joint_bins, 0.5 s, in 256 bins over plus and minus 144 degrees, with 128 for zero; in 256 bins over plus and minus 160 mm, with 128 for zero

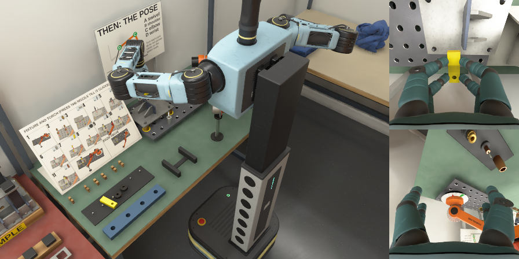R joints 97 145 -110 135 97 -62 -140, 252 -419 1041, 41 29 -87, -58 81 0, 112, tips 19 -66 131, 19 66 131, -19 66 131, -19 -66 131. L joints 78 29 -88 81 81 -85 -37, 521 122 1001, -2 0 -100, -1 100 0, 15, tips 19 15 130, 19 -16 131, -19 -15 131, -19 16 131. Torso joints 824. Base. Camera -520 880 1987, 48 -52 -70, -74 -68 -1

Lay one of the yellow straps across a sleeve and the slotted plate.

128 128 128 128 128 128 128 255 128 128 128 128 128 128 128 128 128 128 128 128 127 127 127 126 128 129 127 1 128 128 128 128 128 128 128 128 128 128 128 128 128 128 128 128
